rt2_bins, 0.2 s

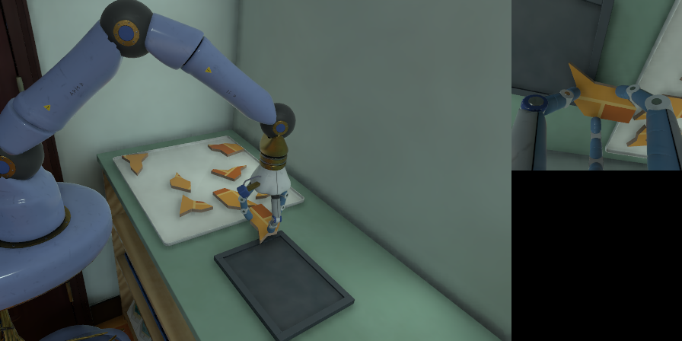R 536 -205 62, 0 1 -100, 27 96 1, 59, tips 0 -36 146, 35 20 147, -33 17 147. Base. Camera 83 -787 616, 50 71 -50, 84 -54 8

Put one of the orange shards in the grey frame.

0 127 93 128 127 129 125 176 128 128 128 128 128 128 128 128 128 128 128 128
